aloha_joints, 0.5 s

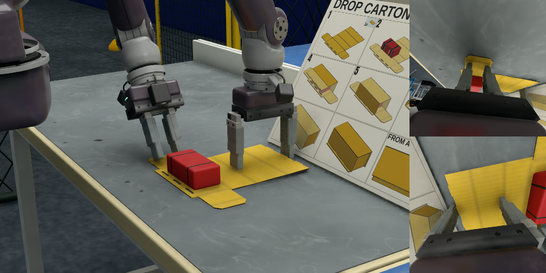R joints -20 67 12 64 0 38 -71, 526 -20 16, -2 0 -100, -100 -1 2, 94. L joints 1 26 71 68 66 34 -152, 392 83 19, 1 -50 -86, 100 1 0, 27. Torso joints 773. Base. Camera -74 -965 416, 44 84 -31, 88 -47 -3
[0.017, 0.458, 1.234, 1.181, 1.143, 0.585, -2.653, 0.28, -0.345, 1.164, 0.210, 1.124, 0.008, 0.660, -1.245, 1.00, 0.773, 0.000, 0.000, 0.000]

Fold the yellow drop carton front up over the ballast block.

[0.015, 0.466, 1.240, 1.172, 1.153, 0.579, -2.660, 0.28, -0.345, 1.141, 0.213, 1.141, 0.011, 0.667, -1.246, 1.00, 0.772, 0.000, 0.000, 0.000]
